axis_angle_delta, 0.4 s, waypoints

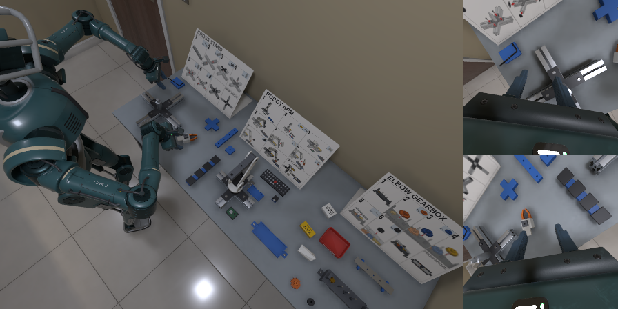R 462 -97 160, 43 16 -89, -7 -98 -21, 56. L 481 264 165, 33 4 -94, -32 -94 -15, 52. Base. Camera 438 -701 1158, 20 41 -89, 93 -35 5

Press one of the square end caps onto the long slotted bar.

right position: -0.1 -7.1 -3.5; rotation: -0.15 -0.78 0.61 19.3
left position: -2.1 -1.8 -0.6; rotation: -0.36 -0.01 0.93 33.6; gripper: 5.1
base: 0.0 0.0 0.0
